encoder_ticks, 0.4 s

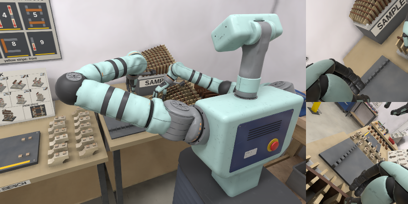R joints 72 20 -42 73 108 -90 -10, 527 56 89, -2 4 -100, 0 100 4, 12, tips 13 27 104, 18 52 106, 3 51 105. L joints 97 90 -74 131 98 -84 93, 461 242 221, 1 0 -100, -100 0 -1, 12, tips 13 -27 105, 18 -51 105, 3 -52 105. Torso joints 231. Base. Camera -317 493 658, 77 -36 -52, -40 -91 4
2867,2281,1567,2878,3277,1030,1933,12,13,27,104,18,52,106,3,51,105,3155,3072,1210,3535,3167,1090,3108,12,13,-27,105,18,-51,105,3,-52,105,231,0,0,2048

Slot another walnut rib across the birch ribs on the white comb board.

2880,2313,1570,2921,3292,1018,1992,13,13,26,104,18,51,106,3,51,105,3156,3072,1210,3535,3167,1089,3109,12,13,-27,105,18,-51,105,3,-52,105,231,0,0,2048
